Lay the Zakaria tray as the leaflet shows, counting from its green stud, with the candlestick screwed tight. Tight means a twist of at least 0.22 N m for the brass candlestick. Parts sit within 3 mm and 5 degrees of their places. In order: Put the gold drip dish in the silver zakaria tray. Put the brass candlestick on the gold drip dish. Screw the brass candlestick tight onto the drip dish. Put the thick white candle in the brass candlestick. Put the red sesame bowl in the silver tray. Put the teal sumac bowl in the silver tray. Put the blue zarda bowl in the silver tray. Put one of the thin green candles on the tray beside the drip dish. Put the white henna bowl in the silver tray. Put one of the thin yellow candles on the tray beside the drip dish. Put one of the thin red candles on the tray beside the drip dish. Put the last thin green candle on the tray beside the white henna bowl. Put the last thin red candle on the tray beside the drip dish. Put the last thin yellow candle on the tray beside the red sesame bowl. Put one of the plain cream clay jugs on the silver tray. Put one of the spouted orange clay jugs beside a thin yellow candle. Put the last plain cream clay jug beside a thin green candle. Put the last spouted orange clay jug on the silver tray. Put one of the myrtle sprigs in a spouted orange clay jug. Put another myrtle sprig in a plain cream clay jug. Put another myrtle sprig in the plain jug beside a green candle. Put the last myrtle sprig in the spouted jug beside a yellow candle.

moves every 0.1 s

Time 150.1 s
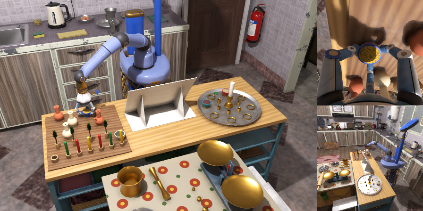C536 R386788624500600500507500400051t500464646i529517646m473516646e442688670

hold
R501493501m512493496
R503487501
R513483503
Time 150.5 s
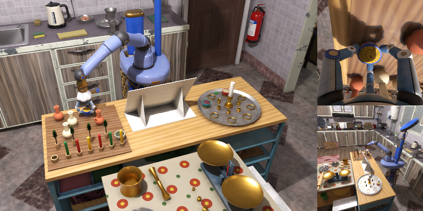C536 R387785625500600500507500400051t500464646i529517646m472516646e443686671

R523481506500501500500
R535479509500502500500
R541479511500503500500
R545481511501503500500
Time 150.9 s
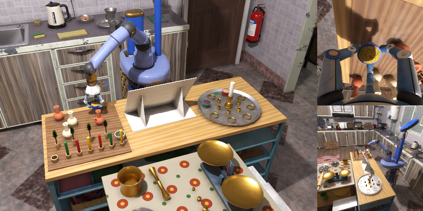C536 R402776628499600499504499400051t500464646i529517646m472516646e453674676

R545482512501503499500
R546482512501503499500e532476517
R546483512
R547486512501502500500
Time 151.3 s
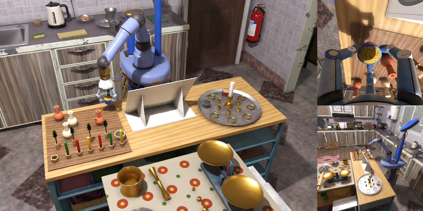C536 R422769633500600499500499400051t500464646i529517646m472516646e467663683

R546489512501503500500
R548491512501503499500
R548493512501503499500
R548494513
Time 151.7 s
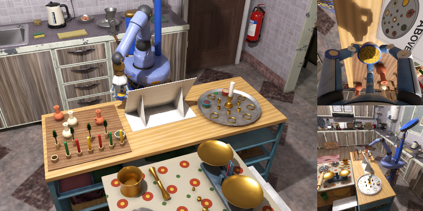C536 R442766638500600499496499400051t500464646i529517646m472516646e477655693

R548494513501502499500
R547495512500503499500e519490521
R543495511e517492520
R535496509501502500500e511494516
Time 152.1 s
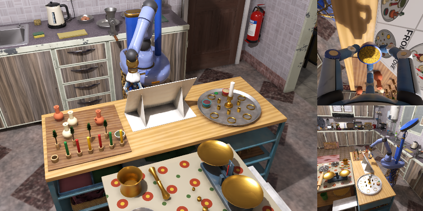C536 R462763643500600499492499400051t500464646i529517646m472516646e485650703

R526497507
R514498504
hold
hold
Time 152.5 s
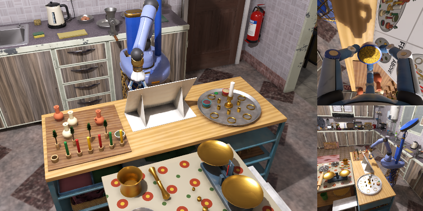C536 R467763645500600500491500400051t500464646i529517646m472516646e487649706

hold
hold
B500503500
B500509500
B500516500
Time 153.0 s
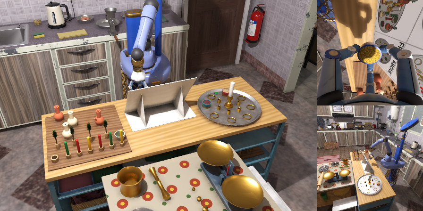C536 R468763645500600500491500400051t500464646i529517646m472516646e488649707

B500523500
B499529501
B499534501
B500539500
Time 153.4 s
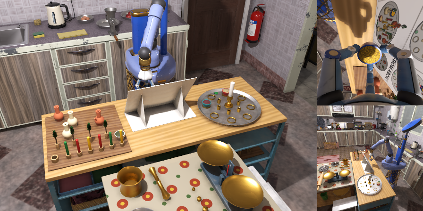C536 R480763649500600500492500400051t500464646i529517646m472516646e500649711

B500544500
B499547501
B499551501
B499552501
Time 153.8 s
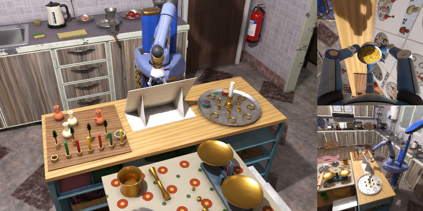C536 R499763656500600500492500400051t500464646i529517646m472516646e519649717

B499555500
Ri488492496 B500554501
B500554501
B499552501
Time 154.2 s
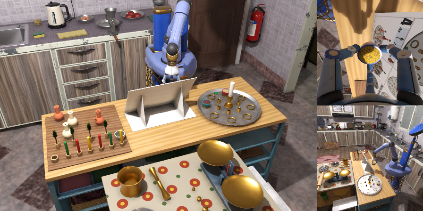C536 R522763664500600500492500400051t500464646i529517646m472516646e541649725

B499550500
B499546500
B499543501
B500539501
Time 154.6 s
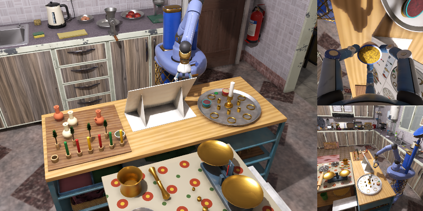C536 R541763671500600500492500400051t500464646i529517646m472516646e560649732

B500534500
B500528500
B499521500
B499515501
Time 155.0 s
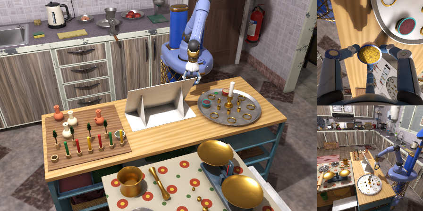C536 R553763675500600500492500400051t500464646i529517646m472516646e572649736

B500508501
hold
hold
hold
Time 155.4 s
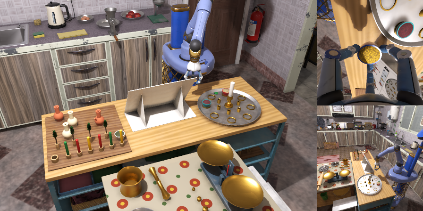C536 R555763675500600500492500400051t500464646i529517646m472516646e574649737

hold
hold
hold
hold
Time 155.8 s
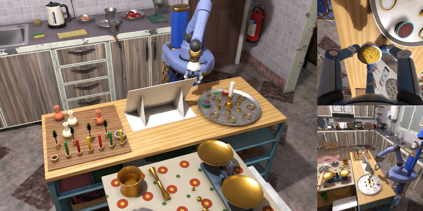C536 R555763675500600500492500400051t500464646i529517646m472516646e574649737

R507500502
R515501504500501500500
R526502508500502500500
R535503510500502500500
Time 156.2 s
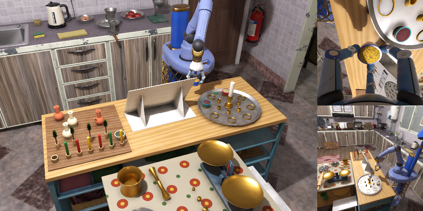C536 R561763677500600500491500400051t500464646i529517646m472516646e575649739

R544504510500502500500
R550505508500503500500
R552507506
R552507503500502499500
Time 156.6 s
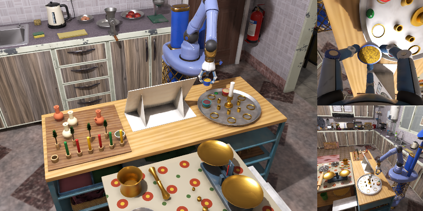C536 R582766680499600500488499401051t500464646i529517646m472516646e582649742

R552507498500503499500
R553508494500503499500e530514496
R552509490500503499500
R551510487500503499500
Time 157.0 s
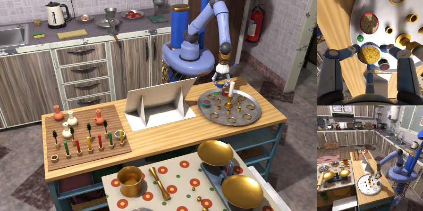C536 R605770678499600500483500401051t500464646i529516646m472516646e595655741

R548510482500503499500
R547510478499503499500
R546511474499502499500
R544511471499502499500
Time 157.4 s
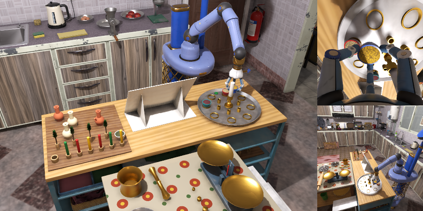C536 R626774669499600500479500402051t500464646i529516646m472516646e607666735

R542512467500503499500
R539512465499503499500
R536511464499503499500
R531511465
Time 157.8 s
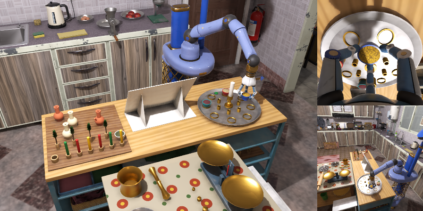C536 R643780655499600500474500403051t500464646i529516646m472516646e615684724

R522512472499502499500
R513512481
R506509490
R501505496
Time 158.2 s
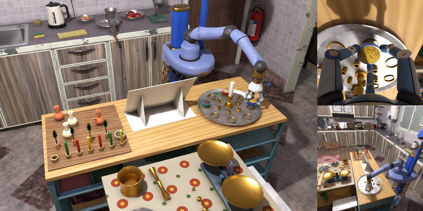C536 R650785647499600500473500404051t500464646i529516646m472516646e616697716

R500501498
hold
hold
hold
hold
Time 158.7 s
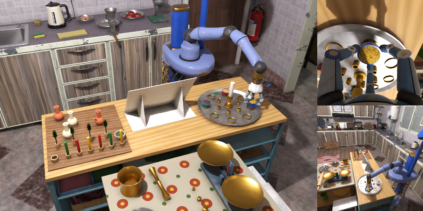C536 R650785647500600500473500404051t500464646i529516646m472516646e616697716

R499501500
R497502500
R497503499
R498502499
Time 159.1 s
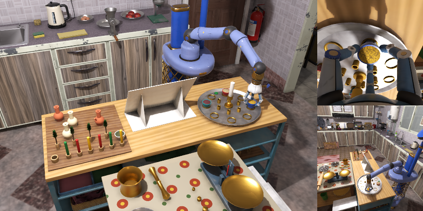C536 R649787646500600500473500404051t500464646i529516646m472516646e616697716

R499503500t499511496i488494496m512492496
R500503500
R500504500
R500505500
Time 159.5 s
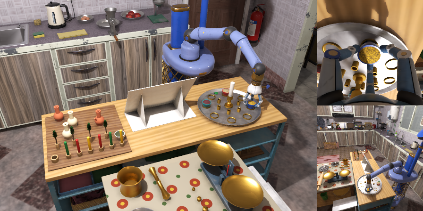C536 R649788646500600500473500404051t500465645i529517646m472516646e616698716

R500505501
R500499500
R500496500
hold
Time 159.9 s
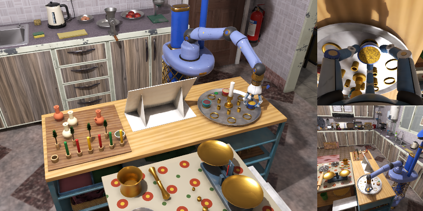C536 R649788646500600500473500404051t500464645i529517646m472516646e616698716

hold
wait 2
R500496500
R500493500
R500494500
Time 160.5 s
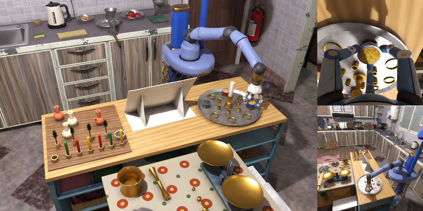C536 R650787646500600500473500404051t500464645i529517646m472516646e616697716

R500496500
R500498500
hold
hold
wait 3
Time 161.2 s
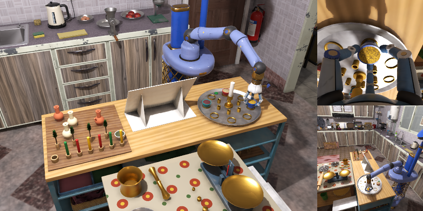C536 R650786646500600500473500404051t500464645i529517646m472516646e616697716

R500501501
R500502501
R500503501
R500504500
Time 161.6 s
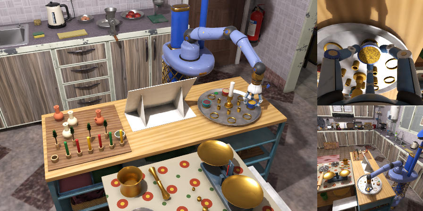C536 R650787647500600500473500404051t500464645i529517646m472516646e616697716

R500504500t499510498i489492497m514493496
R499504500
R499504500
R500504500
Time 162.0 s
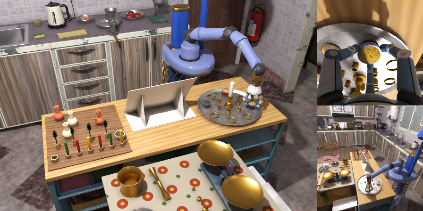C536 R649789646500600500473500404051t500464646i530516647m473516646e616698716

R500504500
R500504500
R500499500
hold
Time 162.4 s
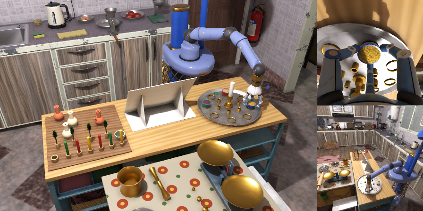C536 R650789646500600500473500404051t500464646i530516647m473516646e616698716

Rt499511497i487494496m512492495
hold
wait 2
Rt500505499i494497498m506496498
Rt500499500i500499500m501500500
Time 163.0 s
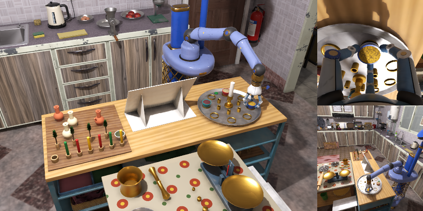C536 R650790646500600500473500404052t500464646i530517647m472516646e616698716

R500498500i501500500m499500500
Rt500499500i501501500m499501500
Rt500498500i502501500m498501500
R499497500t500497500i502502500m498501500
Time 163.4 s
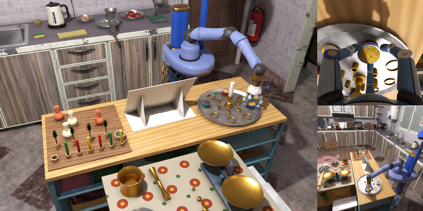C536 R650789646500600500473500404057t500461646i532518647m470517647e616698716

R499492500t500492500i507504500m492505500
R499487500t500494500i506504500
R494480497499500500500t500497500m493504500
R487473493498501500500
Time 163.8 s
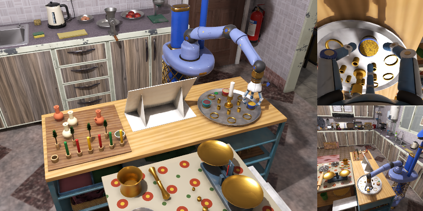C536 R648782645500600498472499404071t500455646i538521647m463522647e615694716

R479469489497502500500
R473466485496502500500
R470465483495502500500
R468465482495502500500
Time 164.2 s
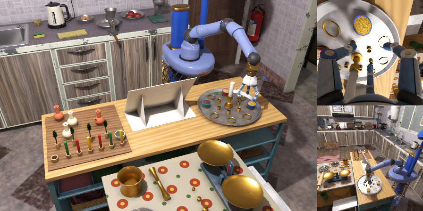C536 R636767639501600492470492405072t500456646i538521647m462522647e609684718

R468467482496502500500
R468469481496502500500
R466473480495502500500
R463477479495501500500
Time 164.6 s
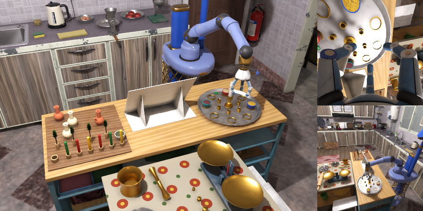C536 R622755630501599485467486407072t500456646i538521647m462522647e602677717

R462481478495501499500
R460485477495502499500
R461487478496502500500e486498492
R462488478496502500500
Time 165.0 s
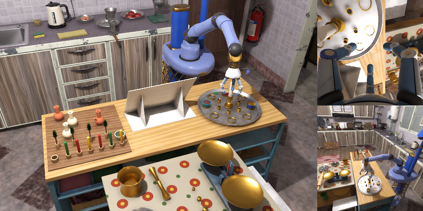C536 R604748620501598479465480408072t500456646i538521647m462522647e595674714

R469490482496502500500
R477492487497501500500
R488496493
R496499497499500500500
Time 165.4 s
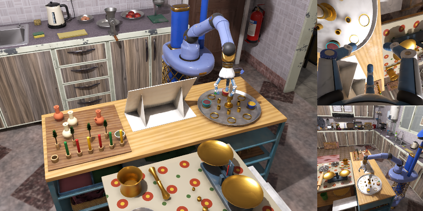C536 R596745615501597475464478410072t500456646i538521647m462522647e590674712

R500500500
hold
hold
B500497500
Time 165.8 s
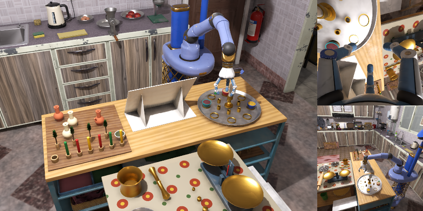C536 R596745615501597475464477410072t500456646i538521647m462522647e590674712

B500491500
B500484500
B500477500
B500471500
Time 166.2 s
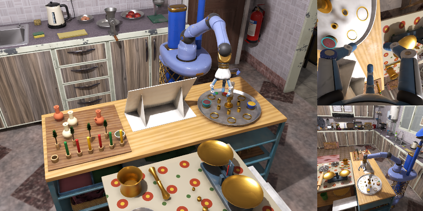C536 R589745613501597475464477410072t500456646i538521647m462522647e584674710

B500465500
B500460500
B500455501
B500450501
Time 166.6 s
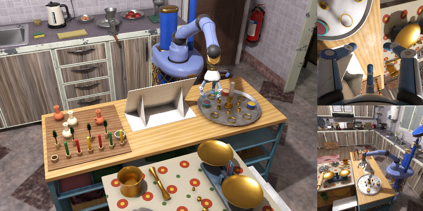C536 R572745607501597475464477410072t500456646i538521647m462522647e568674705

B500446500
B500443500
B500441500
B500439501
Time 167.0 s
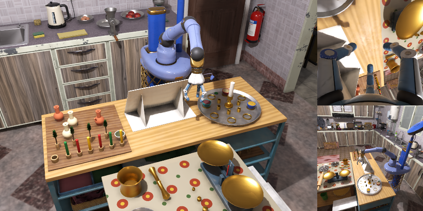C536 R548745599501597475464477410072t500456646i538521647m462522647e545674697

B500437501
B500436500
B500437500
B500438501
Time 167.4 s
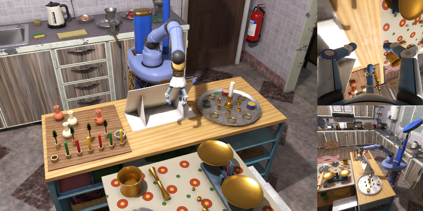C536 R522746590501597475464477410072t500456646i538521647m462522647e519674688

B500440500
B500441500
B500446500
B500448501
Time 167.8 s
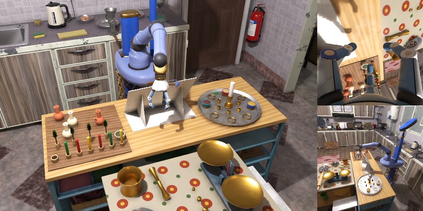C536 R499746582502597475464477410072t500456646i538521647m462522647e495674679

B500453501
B500457500
B500464500
B500469500
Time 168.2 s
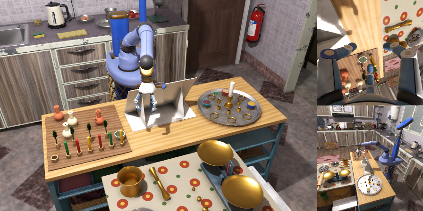C536 R483746576502597475464477410072t500456646i538521647m462522647e478674673

B499475500
B500481500
B500488500
hold
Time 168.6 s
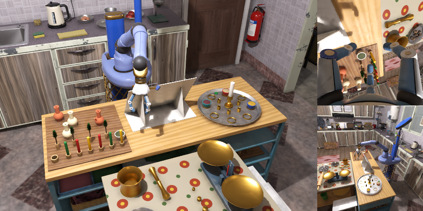C536 R476746574502597475464477410072t500456646i538521647m462522647e470674670

hold
hold
hold
hold
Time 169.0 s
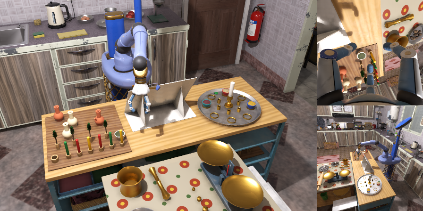C536 R476746574501597475464477410072t500456646i538521647m462522647e469674670

hold
R492501496499500500500t500502500i498499500m502499500
R482502491498501500500t500508500i493496500m507496500
R473503487497502499500t500512500i489494500m510494500
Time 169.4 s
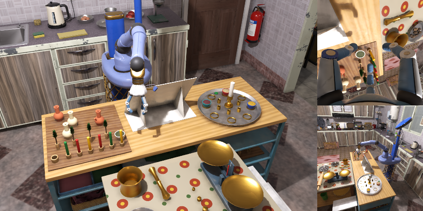C536 R471746571501596473463475410064t500460646i535520647m465520647e468674670

R467503484495502499500t500512500i489494500m510494500
R461504481494502499500t500511500i489494500m510494500
R459505480495502499500t500501500i498499499m502499500
R458509479495502499500t500505499i493496498m507496498
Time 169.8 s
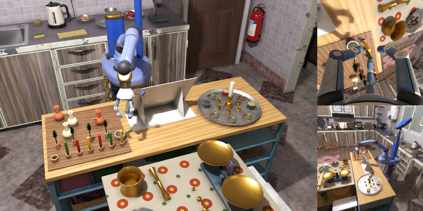C536 R454748563502594466460470414042t500470646i525514646m474515647e460675665

R459513479494502498500t500504500i496498500m503498500
R460516480493502498500t500504500m504498500
R462518481494502499500t500503501m502499501
R471519486495502499500t500503499i495497498m505497498
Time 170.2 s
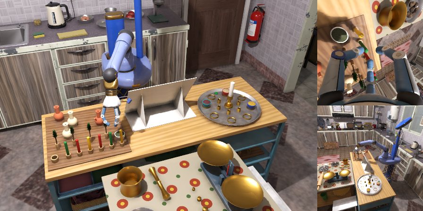C536 R437756554503591459457464417033t500475646i521512647m479513646e451679659

R480519490t500501500i500500499m501499500
R490515495498501500500i501500500
R496511498
R500506500i501501501
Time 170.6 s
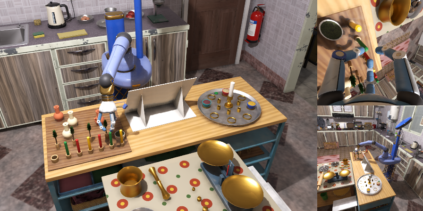C536 R433762552503590456456462419031t500476646i520511646m480512646e448683657

hold
hold
hold
R501510501
R501519502
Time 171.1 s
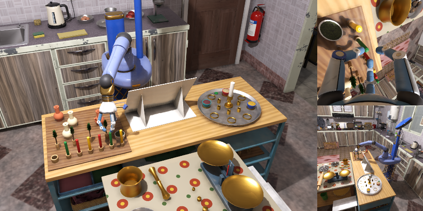C536 R434764553503590456456462419032t500476646i521512647m480512646e448683657

R500518501
R500511500500499500500
R500505500
hold
